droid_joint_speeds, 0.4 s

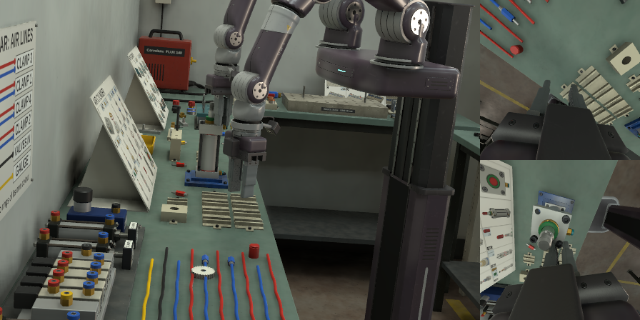R joints -17 33 38 89 0 20 95, 419 -78 184, 0 0 -100, -98 -21 0, 12. L joints 20 56 29 70 0 25 0, 473 339 110, 0 0 -100, 34 -94 0, 39. Torso joints 925. Base. Camera 930 1868 543, -27 -93 -22, -96 26 9

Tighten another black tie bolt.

[0.02, 0.02, -0.01, -0.03, 0.03, 0.02, 1.09, 1.00, 0.00, 0.00, 0.00, 0.00, 0.00, 0.00, 0.00, 0.59, 0.000, 0.000, 0.000, 0.000]
